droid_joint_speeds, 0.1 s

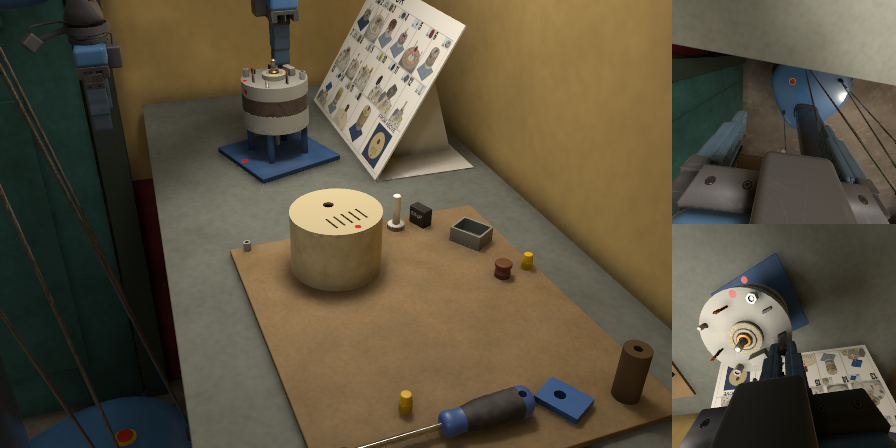R joints -50 52 36 0 -88 -133, 485 261 1030, -1 0 -100, -5 100 0, 9. L joints -3 -47 140 0 -94 3, 161 211 977, 0 0 -100, 0 -100 0, 94. Torso joints 830. Base. Camera 246 -959 1406, 23 83 -51, 96 -28 -1

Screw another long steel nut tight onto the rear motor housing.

[0.00, -0.02, 0.04, 0.00, -0.01, 1.68, 1.00, 0.00, 0.00, 0.00, 0.00, 0.00, 0.00, 0.00, 0.000, 0.000, 0.000, 0.00]
